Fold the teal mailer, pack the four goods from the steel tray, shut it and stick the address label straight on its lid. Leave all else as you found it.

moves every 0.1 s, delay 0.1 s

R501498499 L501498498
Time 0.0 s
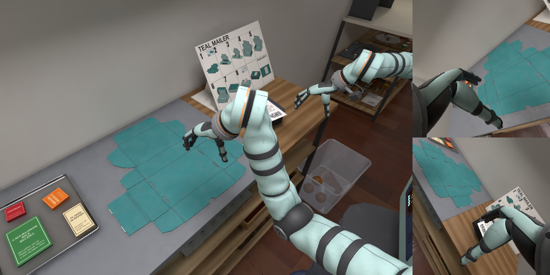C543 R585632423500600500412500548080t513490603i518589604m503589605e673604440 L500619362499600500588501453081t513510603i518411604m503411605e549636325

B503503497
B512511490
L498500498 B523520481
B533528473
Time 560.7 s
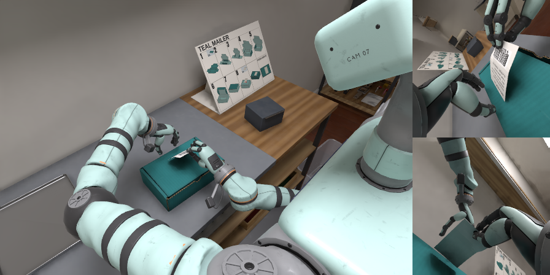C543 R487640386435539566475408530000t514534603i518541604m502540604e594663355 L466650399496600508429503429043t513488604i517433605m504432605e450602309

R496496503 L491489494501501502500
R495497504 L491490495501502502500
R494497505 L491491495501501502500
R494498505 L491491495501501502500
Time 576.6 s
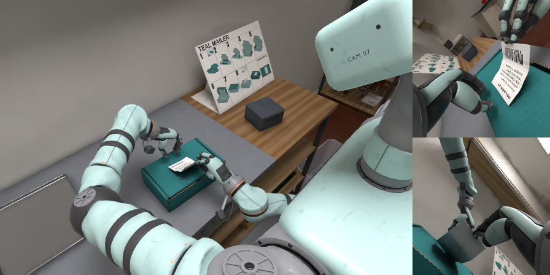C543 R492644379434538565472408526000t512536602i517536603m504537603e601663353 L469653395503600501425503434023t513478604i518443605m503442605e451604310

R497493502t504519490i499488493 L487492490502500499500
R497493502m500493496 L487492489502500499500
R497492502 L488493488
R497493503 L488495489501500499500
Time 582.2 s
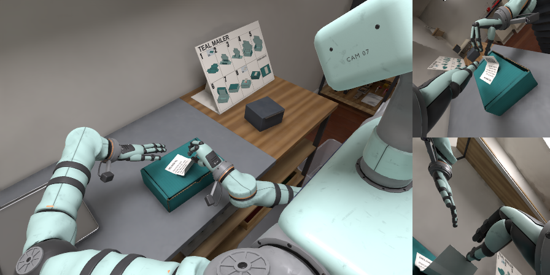C543 R485639385434538565472408526015t506499604i516524596m504530600e593663357 L451649372510599509428514432025t547413563i522380582m504371586e441605283

L505504484501498499500
L507505483501499499500t499500500
L508505484501498498500t498499500i500500499
L509505486501498498500t497499500
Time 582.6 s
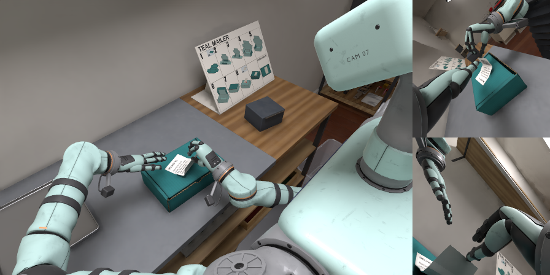C543 R485639386434538565472408526015t506499604i516524596m504530600e593663357 L453652365512599512430516430025t548413562i522380582m504371586e440607274

L510505487502498498500t496498500i500500499
L512507486502497498500t499500500
L514508486501497498500t501501500
L514509487501497498500t502501500
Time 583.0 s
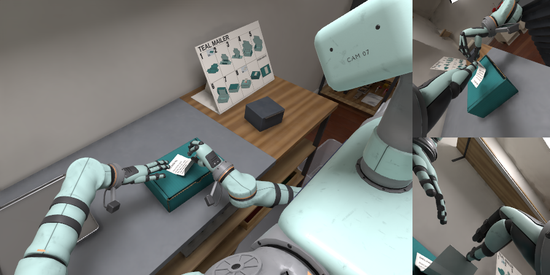C543 R485639385434538565472408526015t506499604i516524596m504530600e593663357 L458655359514598515434520428024t545412562i522380581m504371586e441609266

L514509489502497498500
L515509490502497498500
L515509491502498499500
L513509493501498499500
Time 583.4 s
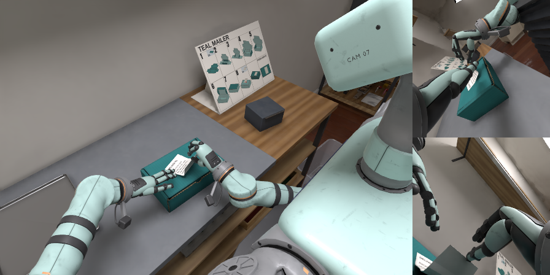C543 R485639385434538565472408526015t506499604i516524596m504530600e593663357 L464660355516597518438524426024t546413562i522380581m504371586e443613260

L512508496501498499500e502503495
L513507499501499499500
L513506502501499499500
L513505504501499499500
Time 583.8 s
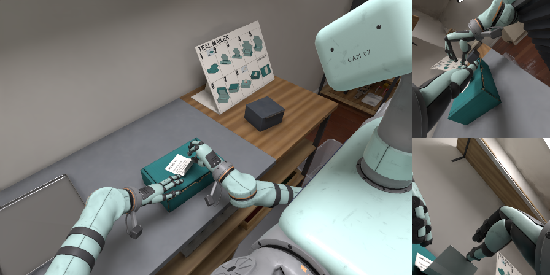C543 R485639385434538565472408526015t506499604i516524596m504530600e593663357 L469664353517597520440526425025t547413562i522380581m504371586e444615258

L511503504
hold
L502499500
hold
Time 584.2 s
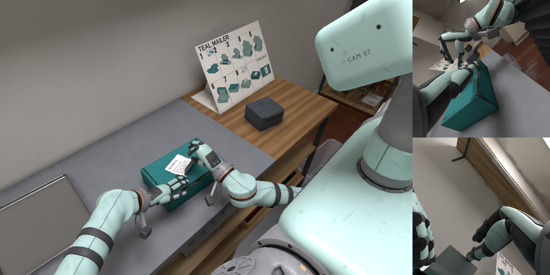C543 R485639385434538565472408526015t506499604i516524596m504530600e593663357 L472666355517596521441527424025t547413562i522380581m504371586e444616259

hold
L502499501
L503500502
L504501504
L505501504
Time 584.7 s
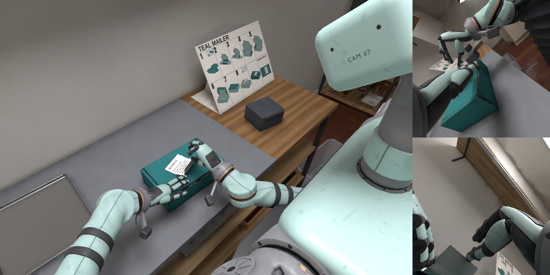C543 R485639385434538565472408526015t506499604i516524596m504530600e593663357 L473666355517596521441527424025t547413562i522380581m504371586e444616260

L506501505501500500500
L506501505
L505501505
L505500505
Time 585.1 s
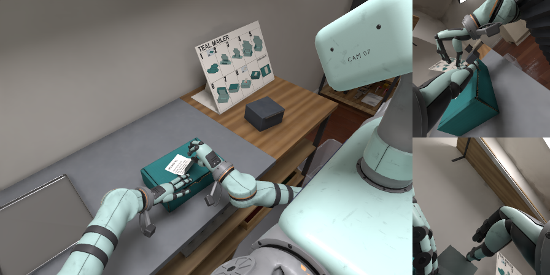C543 R485639385434538565472408526015t506499604i516524596m504530600e593663357 L474667357517596522441528425025t547413562i522380581m504371586e445618262

L505500504500500499500
L504501504
L504501504
L504501504
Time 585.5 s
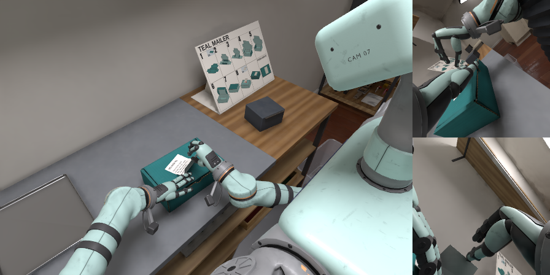C543 R485639385434538565472408526015t506499604i516524596m504530600e593663357 L476668359518596522441528425025t547413562i522380581m504371586e445619264

hold
hold
hold
R504498499500499500500
